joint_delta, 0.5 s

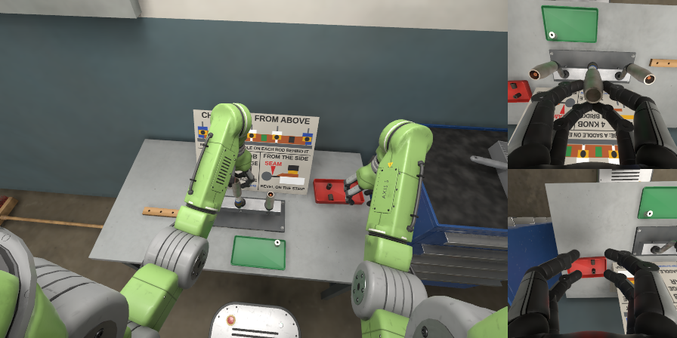R joints 13 -23 82 55 118 151 15, 464 -283 1042, 0 0 -100, -1 100 0, 35, tips 18 -26 146, 18 26 146, -18 26 146, -18 -25 146. L joints -14 -9 68 56 115 154 39, 496 92 1036, 0 0 -100, 0 100 0, 23, tips 18 20 146, 18 -19 146, -18 -4 146, -18 6 146. Torso joints 828. Base. Head 5 55. Camera 105 5 1664, 57 5 -82, 9 -100 0

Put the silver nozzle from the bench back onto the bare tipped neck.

R500500498501501499501501t500500500i500500500m500500500r500500500 L501496488497539454538485t500483493i500524490m500526485r500475486 B500500500 E500500
